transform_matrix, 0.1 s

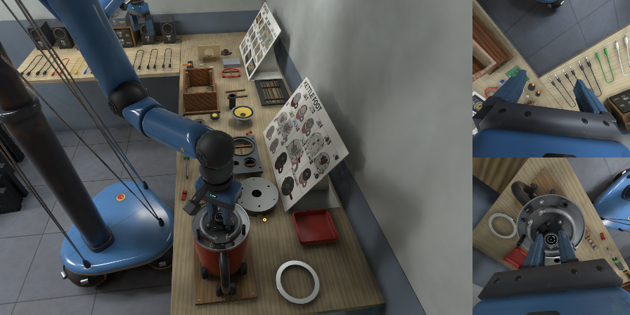R 103 -709 223, 0 0 -100, -38 92 0, 28. L 520 309 271, 0 0 -100, -16 99 0, 94. Base. Camera -159 -1039 841, 49 51 -70, 72 -69 0
right matrix: -0.924 -0.383 0.000 0.103 -0.383 0.924 0.000 -0.709 0.000 0.000 -1.000 0.223; gripper: 0.028
left matrix: -0.987 -0.159 -0.001 0.520 -0.159 0.987 -0.001 0.309 0.001 0.000 -1.000 0.271; gripper: 0.094
base: 0.000 0.000 0.000

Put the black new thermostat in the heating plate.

right matrix: -0.924 -0.384 -0.001 0.103 -0.384 0.923 0.003 -0.710 0.000 0.003 -1.000 0.223; gripper: 0.043
